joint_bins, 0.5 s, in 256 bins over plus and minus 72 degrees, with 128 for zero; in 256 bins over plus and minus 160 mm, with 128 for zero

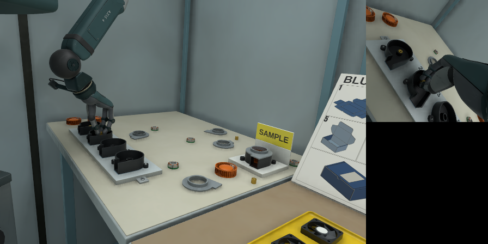R joints 17 84 136 -76 0, 314 -63 44, 0 0 -100, 96 -30 1, 3, tips 15 37 124, 24 54 125, 7 54 125. Torso joints 916. Base. Camera -354 -562 286, 92 31 -24, 33 -94 5

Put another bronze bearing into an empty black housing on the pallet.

129 128 128 127 128 0 128 128 128 128 128 128 128 128 128 128 128 128 128
